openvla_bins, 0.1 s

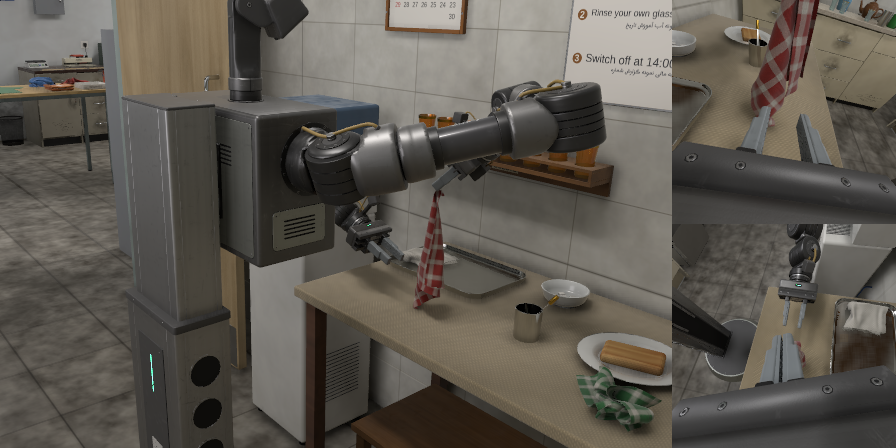R 232 -90 1482, -59 52 62, 50 -37 78, 1. L 141 82 1634, 59 55 -59, -77 18 -61, 34. Base. Camera 689, 2 -95 -31

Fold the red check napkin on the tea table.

128 128 128 128 128 128 0 128 128 128 128 128 128 79 128 128 128
